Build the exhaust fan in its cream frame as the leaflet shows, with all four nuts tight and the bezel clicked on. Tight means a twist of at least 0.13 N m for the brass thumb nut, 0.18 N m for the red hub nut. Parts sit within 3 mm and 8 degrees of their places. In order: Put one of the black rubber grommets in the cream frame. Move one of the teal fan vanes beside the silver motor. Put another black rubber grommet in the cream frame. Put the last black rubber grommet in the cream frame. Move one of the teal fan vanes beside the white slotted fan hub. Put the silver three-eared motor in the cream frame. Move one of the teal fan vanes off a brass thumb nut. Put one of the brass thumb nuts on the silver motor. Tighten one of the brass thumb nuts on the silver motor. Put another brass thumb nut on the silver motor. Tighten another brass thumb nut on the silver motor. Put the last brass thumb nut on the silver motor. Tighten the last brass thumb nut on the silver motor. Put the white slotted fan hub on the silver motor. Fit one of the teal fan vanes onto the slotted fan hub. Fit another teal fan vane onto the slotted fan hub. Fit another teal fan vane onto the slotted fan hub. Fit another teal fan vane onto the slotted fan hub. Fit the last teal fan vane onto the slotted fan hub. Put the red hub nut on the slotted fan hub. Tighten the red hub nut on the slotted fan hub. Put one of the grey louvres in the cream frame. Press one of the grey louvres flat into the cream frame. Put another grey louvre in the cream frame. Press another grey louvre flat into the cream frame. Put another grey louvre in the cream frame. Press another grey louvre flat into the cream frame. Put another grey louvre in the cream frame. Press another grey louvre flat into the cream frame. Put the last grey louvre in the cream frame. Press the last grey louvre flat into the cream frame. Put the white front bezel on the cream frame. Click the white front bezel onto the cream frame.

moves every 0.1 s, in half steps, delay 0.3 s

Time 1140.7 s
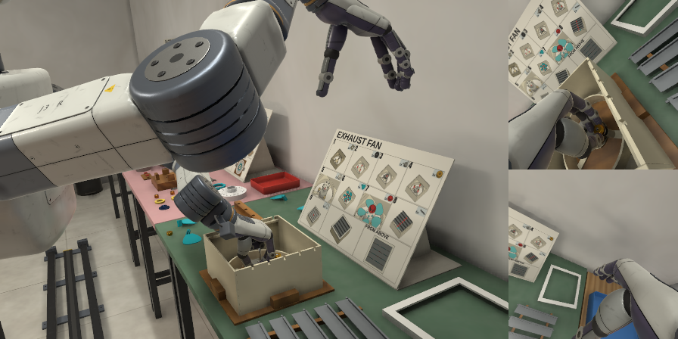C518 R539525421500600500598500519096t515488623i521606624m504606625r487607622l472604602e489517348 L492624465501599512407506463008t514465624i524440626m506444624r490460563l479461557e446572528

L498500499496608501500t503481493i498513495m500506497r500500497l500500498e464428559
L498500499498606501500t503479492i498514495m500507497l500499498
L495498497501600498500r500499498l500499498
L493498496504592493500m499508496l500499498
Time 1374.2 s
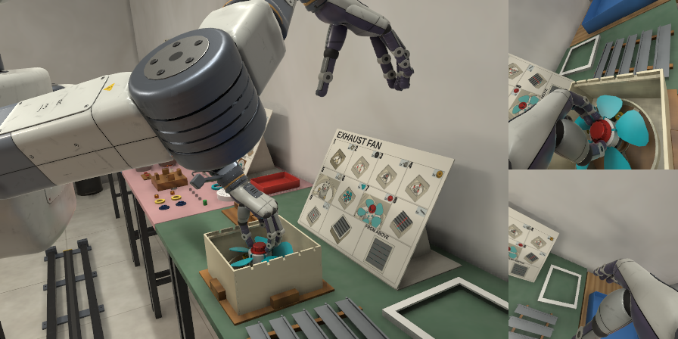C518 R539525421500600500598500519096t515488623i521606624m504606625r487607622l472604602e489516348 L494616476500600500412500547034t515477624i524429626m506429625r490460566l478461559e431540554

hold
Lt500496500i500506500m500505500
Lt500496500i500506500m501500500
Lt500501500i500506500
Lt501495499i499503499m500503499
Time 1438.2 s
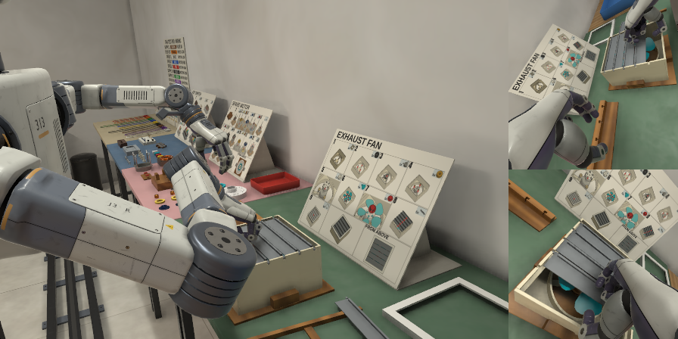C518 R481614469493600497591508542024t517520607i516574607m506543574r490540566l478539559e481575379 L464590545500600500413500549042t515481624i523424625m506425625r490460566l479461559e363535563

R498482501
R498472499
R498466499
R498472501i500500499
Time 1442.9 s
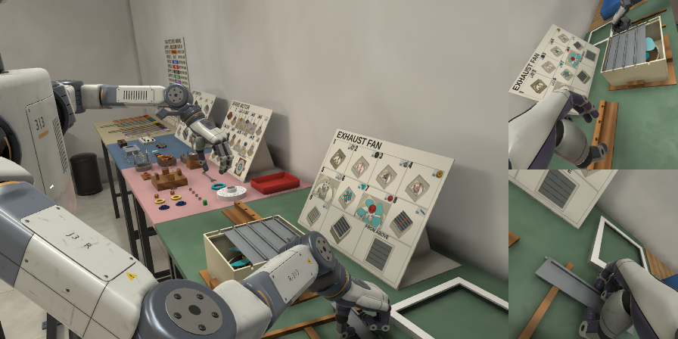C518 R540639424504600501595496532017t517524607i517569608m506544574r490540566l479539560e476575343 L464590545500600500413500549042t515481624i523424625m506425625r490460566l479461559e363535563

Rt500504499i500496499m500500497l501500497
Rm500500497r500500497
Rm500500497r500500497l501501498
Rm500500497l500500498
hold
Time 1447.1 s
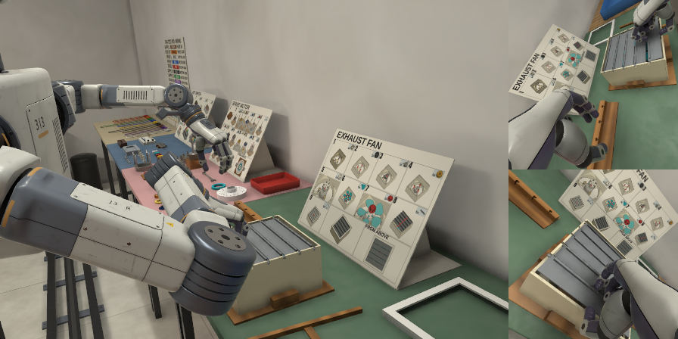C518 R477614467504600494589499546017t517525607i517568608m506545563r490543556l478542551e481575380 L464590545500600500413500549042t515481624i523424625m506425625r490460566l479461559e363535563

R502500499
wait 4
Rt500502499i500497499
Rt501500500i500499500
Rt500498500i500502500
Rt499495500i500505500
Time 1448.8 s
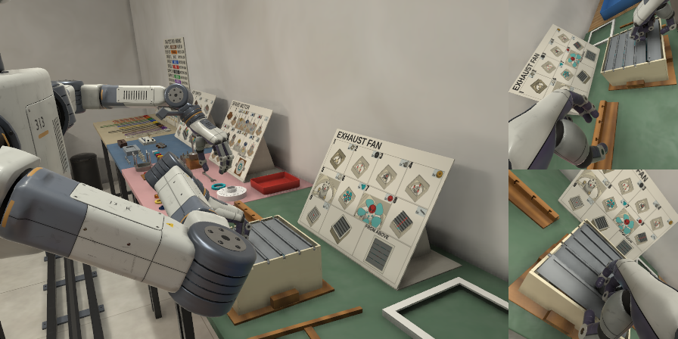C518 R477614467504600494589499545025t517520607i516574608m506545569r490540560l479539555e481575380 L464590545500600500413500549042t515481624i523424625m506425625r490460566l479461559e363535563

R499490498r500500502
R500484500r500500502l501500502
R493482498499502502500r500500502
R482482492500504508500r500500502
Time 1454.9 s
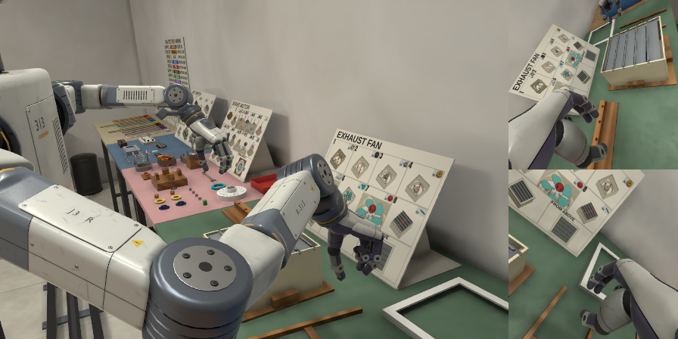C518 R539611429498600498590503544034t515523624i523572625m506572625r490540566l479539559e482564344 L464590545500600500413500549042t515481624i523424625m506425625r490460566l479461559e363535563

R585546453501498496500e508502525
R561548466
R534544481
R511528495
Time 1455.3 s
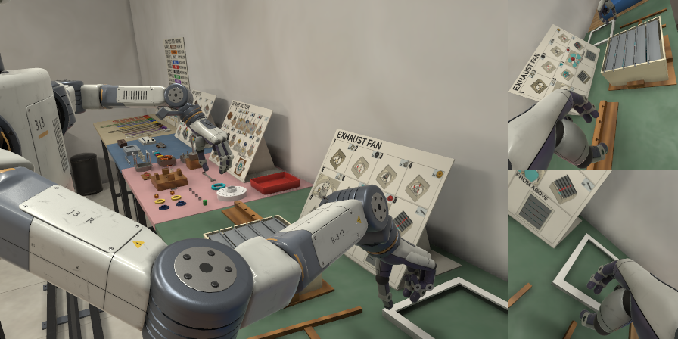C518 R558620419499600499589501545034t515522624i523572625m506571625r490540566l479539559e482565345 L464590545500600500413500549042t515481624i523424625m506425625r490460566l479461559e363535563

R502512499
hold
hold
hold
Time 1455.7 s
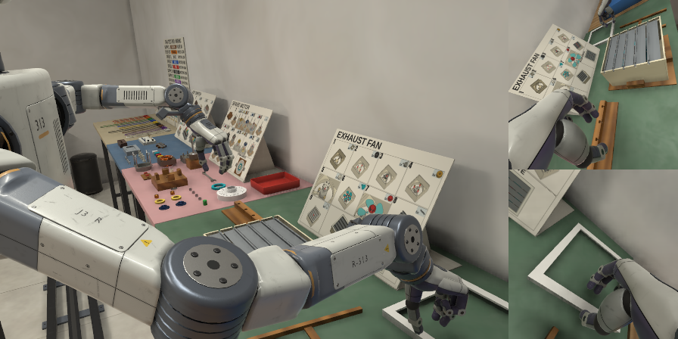C518 R566628414500600500589500546034t515522624i523572625m506571625r490540566l479539559e483567349 L464590545500600500413500549042t515481624i523424625m506425625r490460566l479461559e363535563

R499514502
R499528502
R497534503501500502500
R499528502
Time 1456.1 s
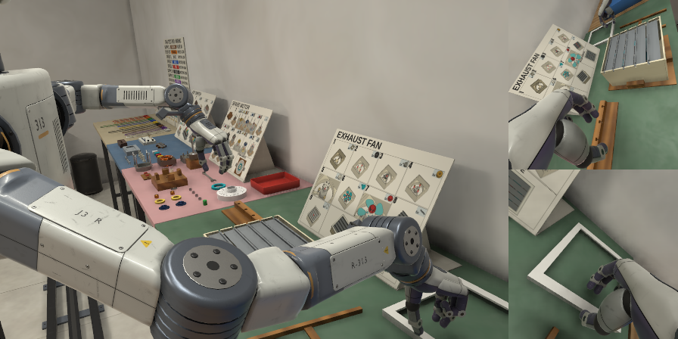C518 R566628414501600500589500546034t515522624i523572625m506571625r490540566l479539559e483567349 L464590545500600500413500549042t515481624i523424625m506425625r490460566l479461559e363535563

R501522502
R500518500
hold
R500504500
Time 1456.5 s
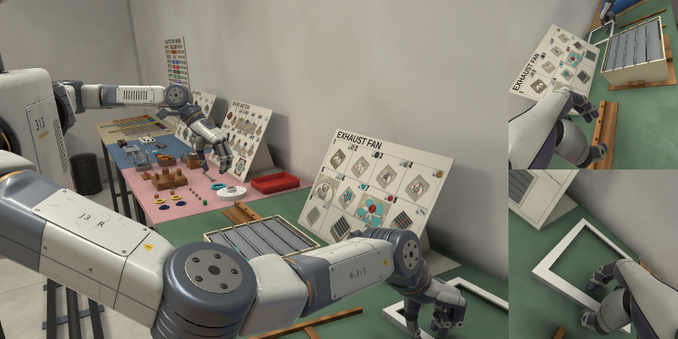C518 R566634415500600500589500546034t515522624i523572625m506571625r490540566l479539559e482569351 L464590545500600500413500549042t515481624i523424625m506425625r490460566l479461559e363535563

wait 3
Rt500505500i500496500m500495500
hold
Ri500496500m500495500
Rt500504500i500496500m500495500
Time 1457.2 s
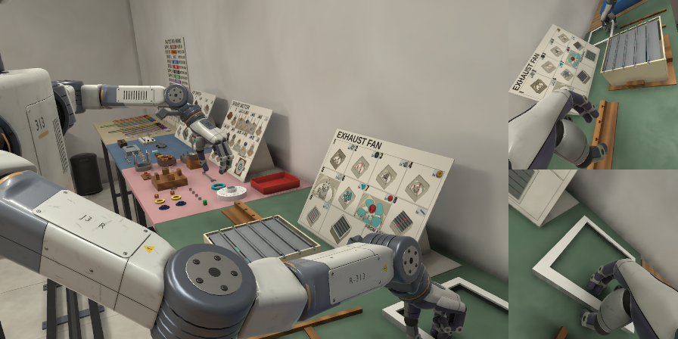C518 R566636415500600500589500546034t515522624i523572625m506571625r490540566l479539559e482570352 L464590545500600500413500549042t515481624i523424625m506425625r490460566l479461559e363535563

Rt500504500i500496500m500495500
Rt500504500i500496500m500495500
Rt500504500i500496500m500495500
Rt500504500i500496500m500495500
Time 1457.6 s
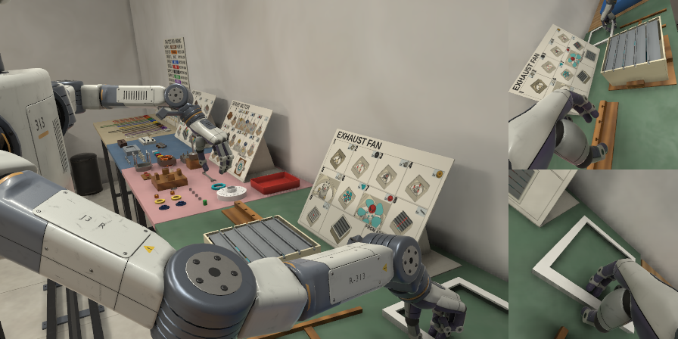C518 R566636415500600500589500546024t515527624i523567625m506565625r490540566l479539559e482570352 L464590545500600500413500549042t515481624i523424625m506425625r490460566l479461559e363535563

Rt499500500i500496500m500500499
Ri500496500m500501499
Rt500502499i500501500m500498499
Rt501510498i500498499m500494499r500500499l500500499
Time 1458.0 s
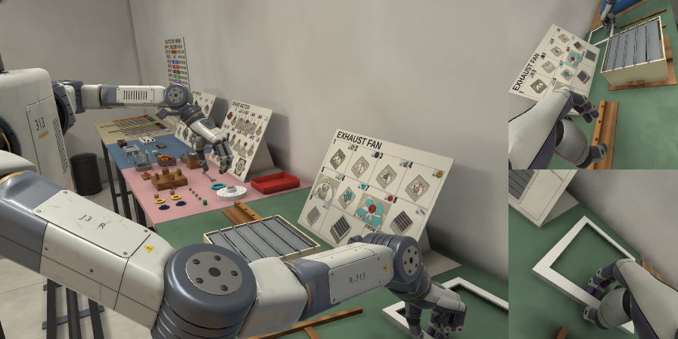C518 R566636415500600500589500546015t515531625i524562625m506560626r490540566l479539559e482570352 L464590545500600500413500549042t515481624i523424625m506425625r490460566l479461559e363535563

Rt502516496i499495498m500492498r500500497l501500497
Rt502519494i499492497m499491496
Rm499490496r500500497l501501497
R500498500501500498500r500500497l501500497
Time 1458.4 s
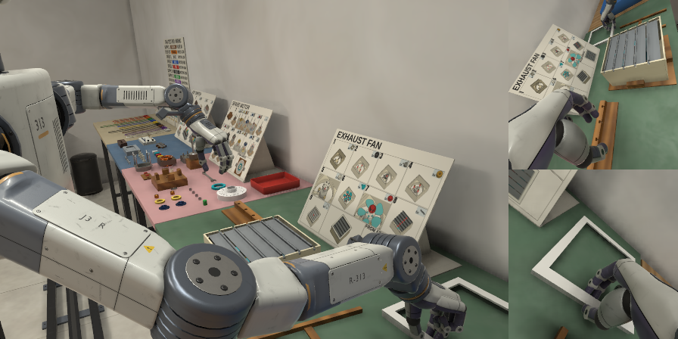C518 R566636415500600500589500546014t515532624i524560625m506560626r490540565l479539559e482570352 L464590545500600500413500549042t515481624i523424625m506425625r490460566l479461559e363535563

R498484501504500493500l500500498
R495468497505500488500r500500497l500500498
R483452492508500483500
R467442486511500480500m500489495r500501497l500501498
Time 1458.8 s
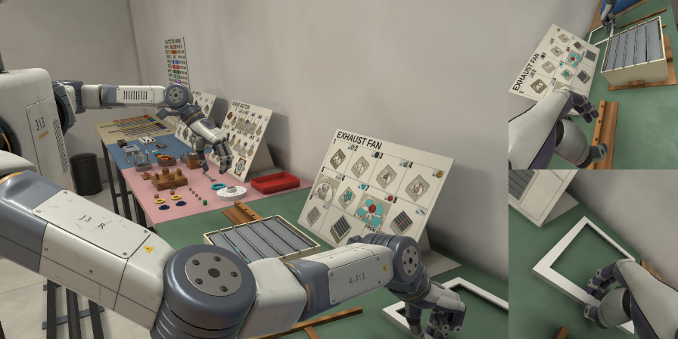C518 R566635415501600500589499546012t515533624i524560625m506560626r490540561l479539555e482570352 L464590545500600500413500549042t515481624i523424625m506425625r490460566l479461559e363535563

R442438474511500485500e464492408
R421436465e458484403
R407440458501500498500t501516495i498491497r500501498l500501499e455478404
R404442463e456478416
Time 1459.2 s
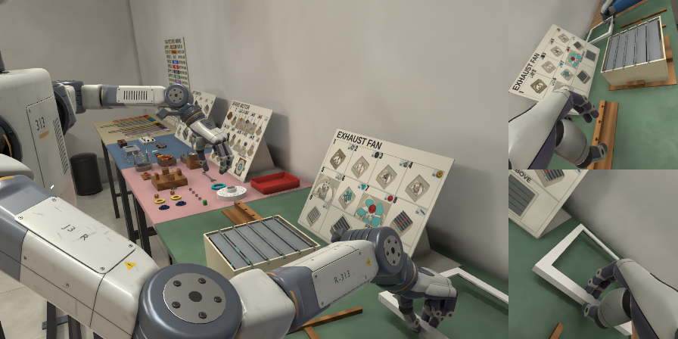C518 R562626413512599506588486545012t516534624i524561625m507560626r490540558l479540553e479570342 L464590545500600500413500549042t515481624i523424625m506425625r490460566l479461559e363535563

R402450488500500500500e464484441
R404456521500500500500m498488494r499502499l500501499e478496471
R406464553501502498500e494510500
R409470571501502498500e507518521
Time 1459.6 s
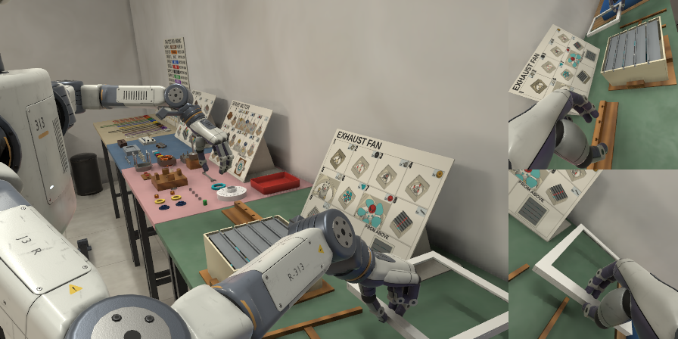C518 R544614406515599508588483545012t516534624i524561625m507560626r490541556l478541552e470567324 L464590545500600500413500549042t515481624i523424625m506425625r490460566l479461559e363535563

R409472581501502498500
R409472581501500498500
R409476579501502498500
R407482580501502496500
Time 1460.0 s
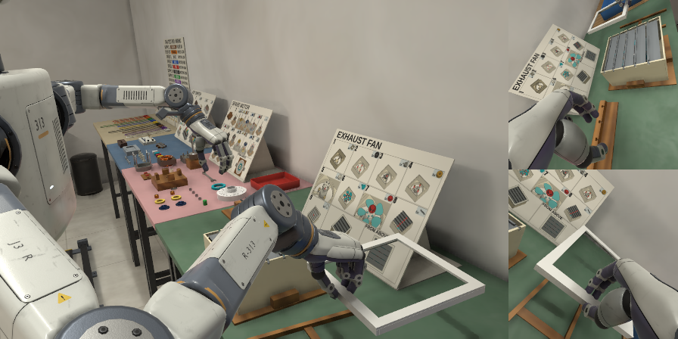C518 R526607416517598508588481544012t516533624i523561625m506560626r490543556l478542551e468568321 L464590545500600500413500549042t515481624i523424625m506425625r490460566l479461559e363535563

R407486580501502496500e522536575
R408488582503500495500e520536584
R409490581e516536593
R409496579501502498500e508540603
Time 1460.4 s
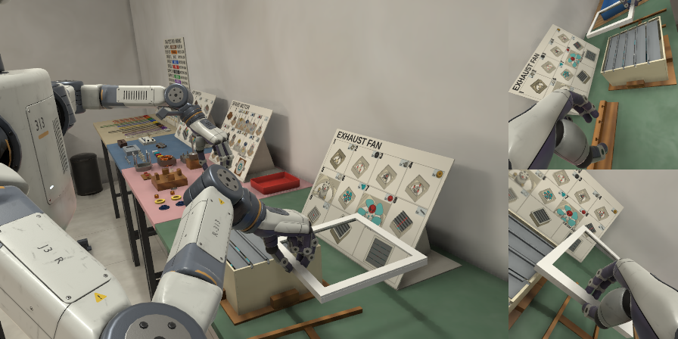C518 R508603431519598509588479542012t516533624i523561625m506560626r490543556l478542551e471574332 L464590545500600500413500549042t515481624i523424625m506425625r490460566l479461559e363535563

R407500580501502496500e502538611
R407504580501502496500t500515495e494538613
R409504579503502495500e488534613
R416506573e482528606
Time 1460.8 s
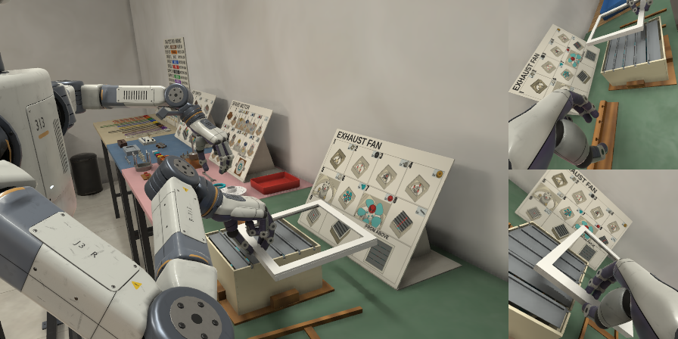C518 R491601447522597510588476541012t516533624i523561625m506560626r490543556l478542551e474581350 L464590545500600500413500549042t515481624i523424625m506425625r490460566l479461559e363535563

R434514556501500498500
R460520535
R483516515
R495508505
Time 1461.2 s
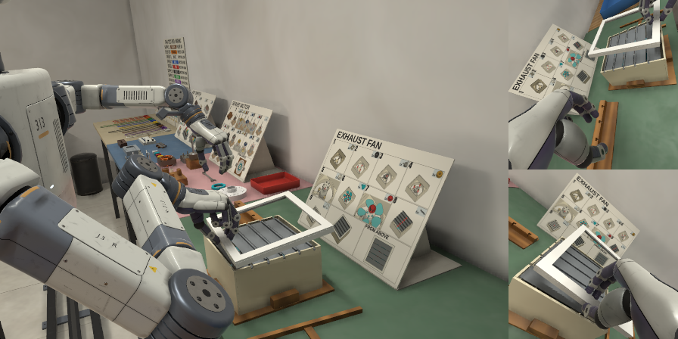C518 R473602462524596511588473540012t516533624i523561625m506560626r490543556l478542551e472588372 L464590545500600500413500549042t515481624i523424625m506425625r490460566l479461559e363535563

hold
R500500500
hold
R499504498499498498500i499492498m500488494
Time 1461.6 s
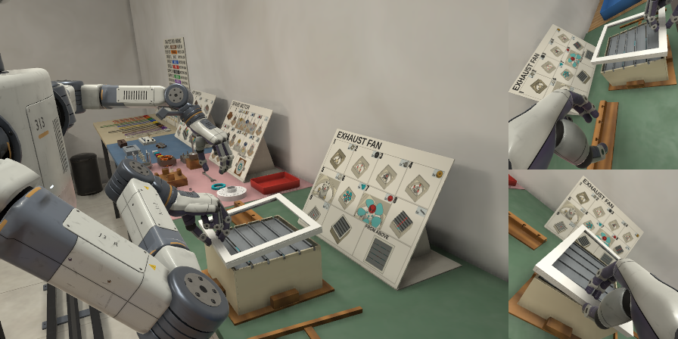C518 R470605465525596511588473540012t516533624i523561625m506560626r490543556l478542551e470590378 L464590545500600500413500549042t515481624i523424625m506425625r490460566l479461559e363535563

R501516498497494497500
R502524499495492495500
R500526500
R502518501498496499500
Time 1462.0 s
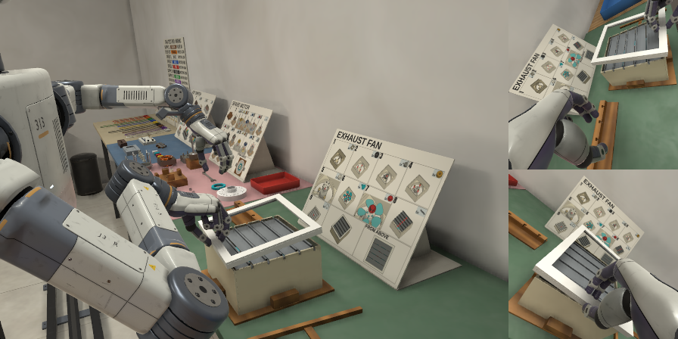C518 R470605465525596511587473541012t516533624i523561625m507560626r490543556l478542551e470591377 L464590545500600500413500549042t515481624i523424625m506425625r490460566l479461559e363535563

R502510501
R507502502499500502500
R507500502499500504500
R505500503498500507500
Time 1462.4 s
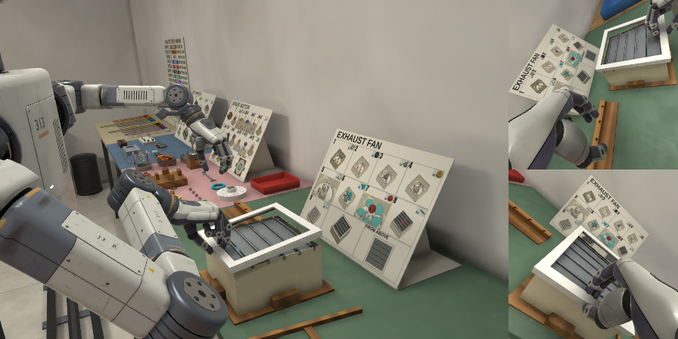C518 R470610465526596510585472545012t516533624i524560625m507560626r490543556l478542551e470591375 L464590545500600500413500549042t515481624i523424625m506425625r490460566l479461559e363535563

R502500501496500507500m498487493
R502500501496500507500
R502500501496500509500
R502500501498500509500
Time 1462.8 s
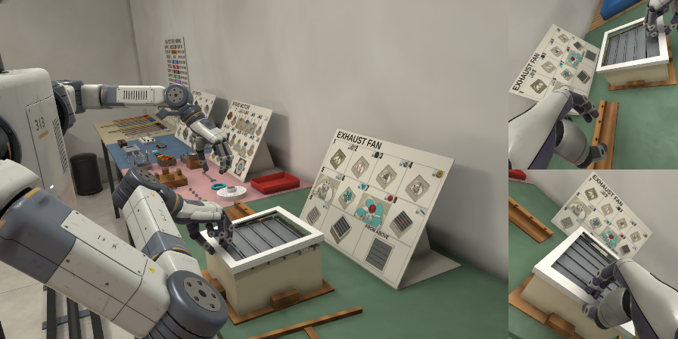C518 R471610466522597508586476545012t516533624i524560626m507559626r490543556l478542551e470591375 L464590545500600500413500549042t515481624i523424625m506425625r490460566l479461559e363535563

R502502501498500507500e505494503
R502502499497500505500
hold
hold
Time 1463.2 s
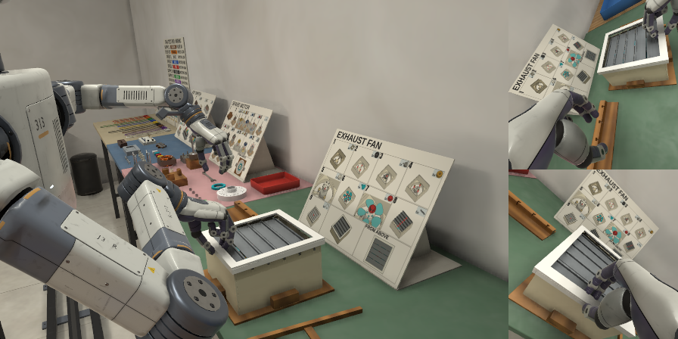C518 R471610466517598506587483546012t515533624i524560625m506559625r490543556l478542551e470591376 L464590545500600500413500549042t515481624i523424625m506425625r490460566l479461559e363535563

hold
R500500500500500500500t500508498i500496499m500494497 L509506477501510502500t500496500i500505500m500505500
Rt499500500i500499500m500499500 L519512454501518502500
Rt500498500i500502500m500502500 L529518428503528503500t500496500i500505500m500505500
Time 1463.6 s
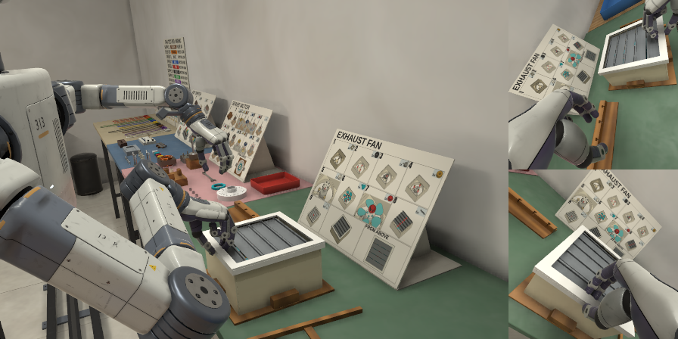C518 R471611466515599505588485546012t515533624i524560625m506559625r490543556l478542551e470590376 L464590545500600500413500549042t515481624i523424625m506425625r490460566l479461559e363535563

R502496499t500496500i500504500m500504500 L534522417503534505500t500497500i500503500m500503500
R502478499500498500500t500493499i500508499m500509499r500499502l500499501 L538524408503540505500i500501500
R507458496499492502500t500493500i500507500r501497503l501497503 L539524403503540505500t501488498i500506499m500506498r500499498l500500498
R526458487497468505500t500496500r500499505l500499504 L539524403505540503500t500497500i500502500m500502500r500499500l501500500
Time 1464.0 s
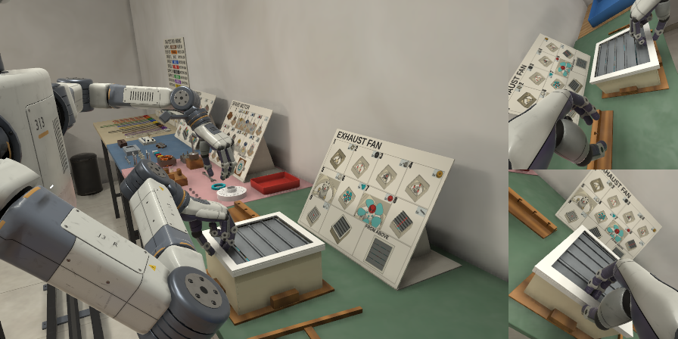C518 R471611466515599505588485546016t515530625i524562626m506561626r490543556l478542551e470590376 L468593536498600501420498560033t515478624i523430625m506430625r490460566l479461559e369534565

R548468477494440508500t500499500i500501500r500499503l500499503 L539524403505540503500t501490498i500506499m500505499r500499498l500500498
R564484467492422510500t500501500r500501505l501499506 L538522408505538503500t499505501i500497500m500497501r500500502l500500501e607496491
R569488464490416511500r500499505 L536520414505534503500e602496486
R571492465490414511500r500499505 L523524438502524501500i500496501e575500487
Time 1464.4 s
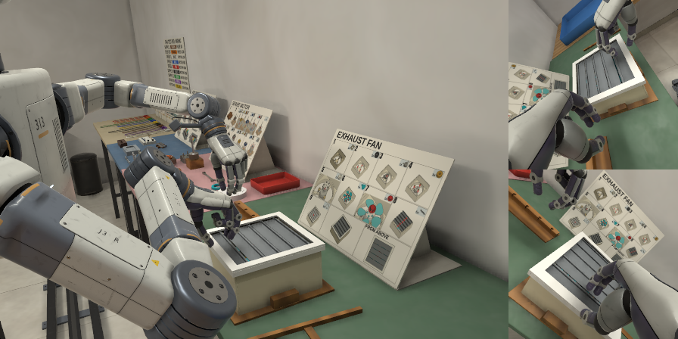C518 R474604464512599505581487557030t515524624i524569626m506569625r490541560l478540554e473587375 L475598517496600505440493580022t516471623i523434625m506434625r490459565l479461559e388533567

R570492467490414509500r500500502 L512528466500514500500e545504490
R571492469489414507500r500500501 L505518488500506500500
R569490470489414505500 L501508498
R568492468488416501500
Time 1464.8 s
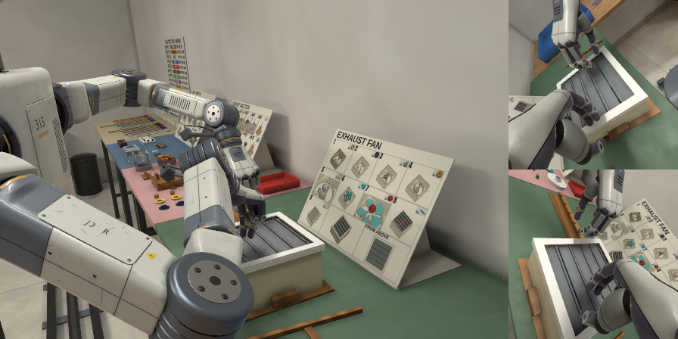C518 R487602457503600501538498592029t515525624i524569625m506569625r490540565l479539559e481574355 L481602503495599509457490590029t515474624i523431625m506432625r490460566l478461559e408532564

R565494471488420501500
R548506477492440500500
R528514489494462500500
R511514493498482499500
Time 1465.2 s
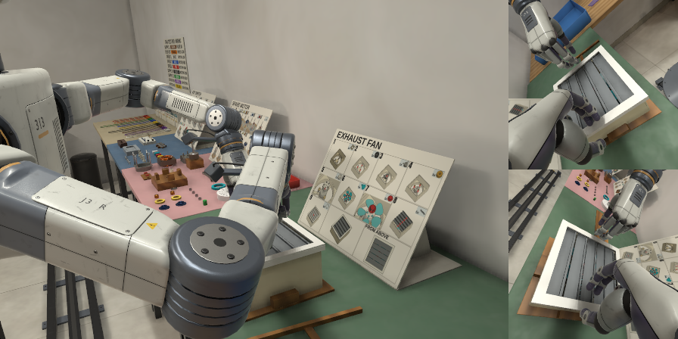C518 R500601451503600494482507598029t515525624i524569625m506569625r490540566l479539559e485562352 L481604502496599509459490591029t515475624i523431626m506432625r490460566l478461559e410533563

R503506497
hold
hold
hold
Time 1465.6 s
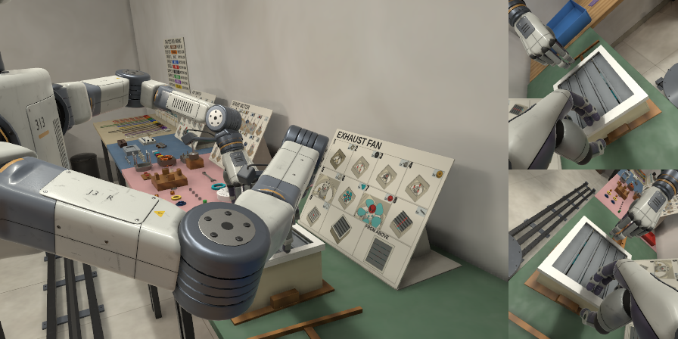C518 R505603449504600491459510591029t515525624i524569625m506569625r490540566l479539559e487560357 L481604502496599509459490591029t515475624i523431626m506432625r490460566l478461559e410533563

R498514501498500501500 L502512501
R498526501498498501500 L502522501
R498530501 L502522499
R500520500 L502514499499500498500
R500514500 L500510500
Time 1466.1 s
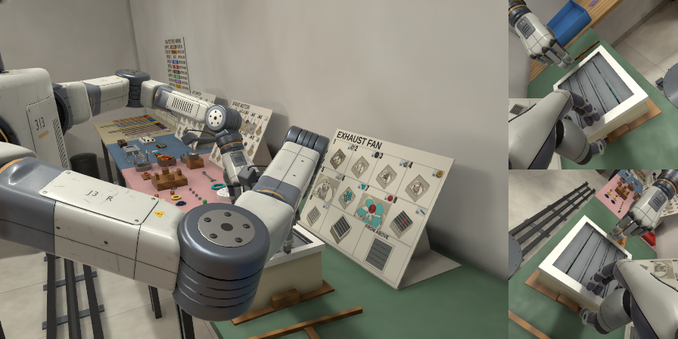C518 R506603449504600491459510591029t515525624i524569625m506569625r490540566l479539559e487561357 L481604502496600509459490591029t515475624i523431626m506432625r490460566l478461559e410533563

R500510500 L498510501
R500510500 L498510501
R500512500 L501510502
Ri500501501 Li501500500
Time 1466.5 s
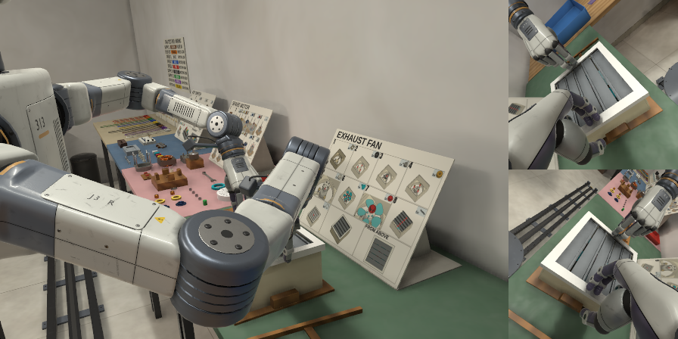C518 R505608449504599491459510590029t515525624i524568625m506569625r490540566l479539559e486563357 L482608502496600509459491591029t515475624i523431625m506432625r490460566l478461559e411534563

R501510498i500502501m501500501 Li501499500
R501498498 L501498502
R501486498i500503501 L501484502
R502474499 L501472502
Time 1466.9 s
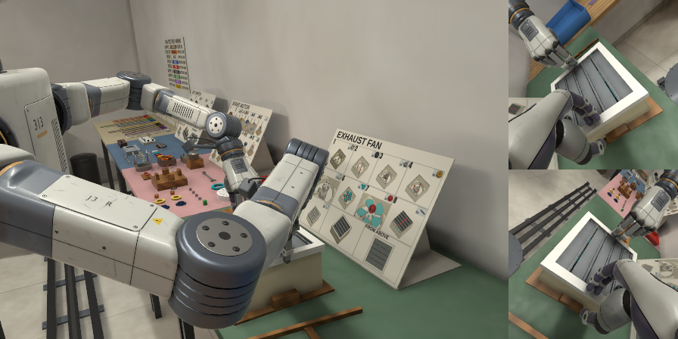C518 R505608449504600492459510591028t515525624i523567625m506569625r490540566l479539559e486563358 L482608502497600508459491591029t515475624i523432625m506432625r490460566l478461559e411534563

R500468500 L500468500
R498478501i500499500 L498478499
hold
hold
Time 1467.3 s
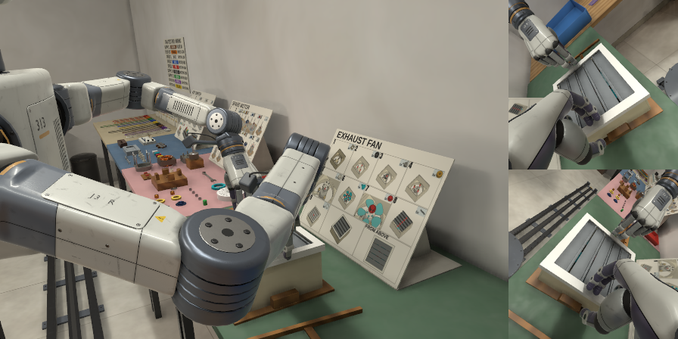C518 R506605449504599491459510590030t515525624i523570626m507569626r490540566l479539559e487562357 L482605502496600509459491591029t515475624i524431625m506431625r490460566l478461559e410534563

hold
hold
R503478489500506500500t500495500i500506499m500505499 L495478512500496500500t500507500i500494500m500493500
R511460472501516502500t500483500i500518499m500517499 L490460525498490501500t500518500i500482500m500481500
